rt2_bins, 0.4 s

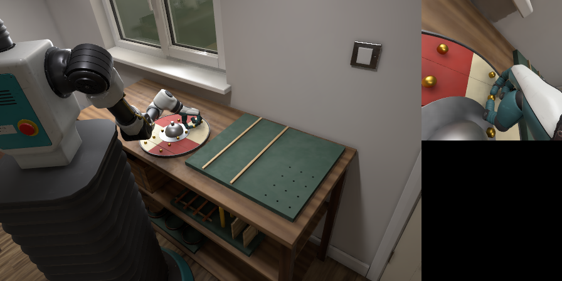R 499 -350 13, -19 -15 -97, 49 -87 4, 3, tips 18 32 106, 19 57 108, 7 44 66, -10 42 59, -22 41 53. Base. Camera -666 -513 814, 79 7 -60, 0 -99 -11

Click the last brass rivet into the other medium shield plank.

0 127 128 126 128 128 128 253 128 128 128 129 128 128 128 128 128 128 129 127 128 128 128 128 128 128
